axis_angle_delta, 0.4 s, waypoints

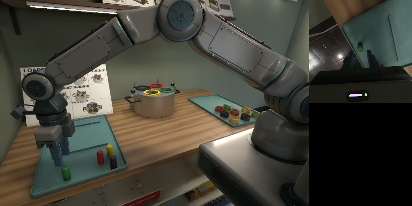R 323 600 971, 0 0 -100, 94 -35 0, 36. Base. Camera -141 531 1308, 83 -42 -38, -44 -90 2

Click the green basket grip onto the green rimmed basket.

position: 0.0 -0.1 -5.0
